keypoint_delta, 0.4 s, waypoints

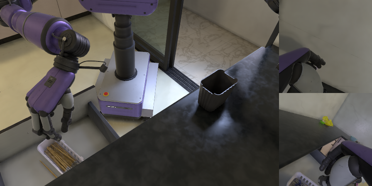R -307 716 454, -4 98 -22, -56 -20 -80, 16, tips 26 61 217, 42 103 219, 11 103 219, -17 71 115, -38 69 104. L 601 499 554, -36 46 -81, -90 7 44, 168, tips 26 19 216, 37 -182 218, 7 -183 219, -22 -184 213, -49 -181 180. Camera 970, 0 74 67, 100 0 0

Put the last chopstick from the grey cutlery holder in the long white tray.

done
